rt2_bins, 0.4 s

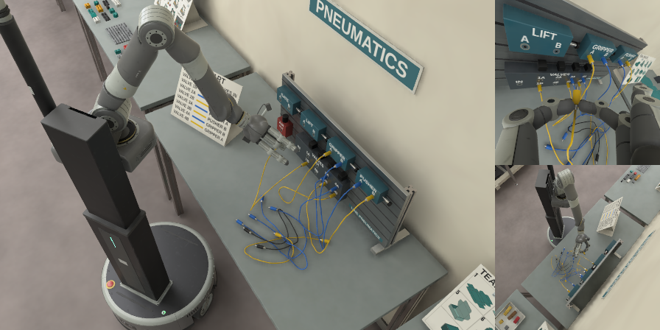R 336 -544 291, 22 -80 -56, -74 -51 43, 6, tips 0 -18 159, 30 105 172, 0 11 161, -30 94 177. Base. Camera -719 -960 1515, 57 31 -76, 46 -89 -2

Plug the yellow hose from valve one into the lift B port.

0 155 112 118 137 155 192 255 128 128 128 128 128 128 128 128 128 128 128 128 128 128 128
